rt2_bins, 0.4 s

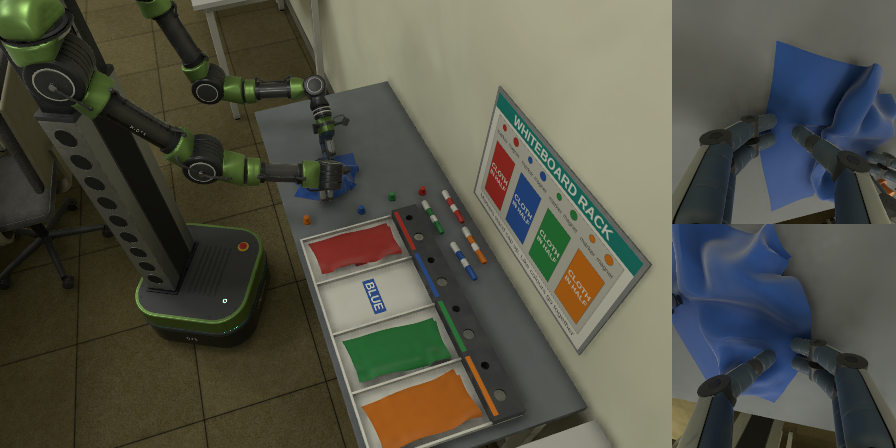R 562 30 14, -11 22 -97, 43 -87 -25, 16, tips 0 -18 146, 12 16 146, -12 15 146. L 558 193 14, 11 -22 -97, 43 -87 24, 16, tips 0 17 145, 12 -16 146, -12 -15 146. Base. Camera 846 -1030 1227, -14 60 -78, 99 16 -6

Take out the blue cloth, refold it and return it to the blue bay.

0 131 120 128 128 128 128 209 128 128 128 128 129 128 128 129 128 123 137 128 128 128 128 211 128 128 128 128 128 128 128 128 128 128 128 128
